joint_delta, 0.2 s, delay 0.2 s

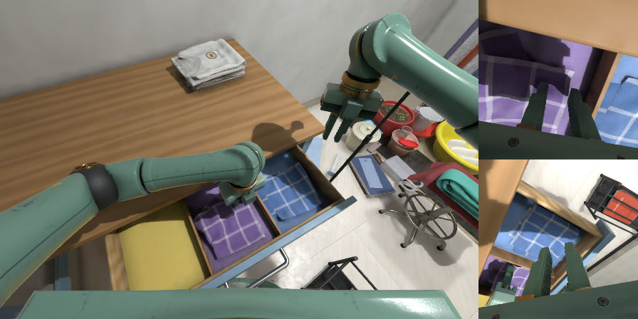R joints 77 43 -61 96 136 -137 -61, 493 -239 891, -20 6 -98, -29 -96 0, 18. L joints 61 12 -82 101 89 -117 -29, 384 -7 732, 1 0 -100, 47 -88 0, 26. Torso joints 254. Base. Head 0 57. Camera 172 0 1275, 54 0 -84, 0 -100 0

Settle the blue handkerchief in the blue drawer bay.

L492483488494487503514500 B500500500
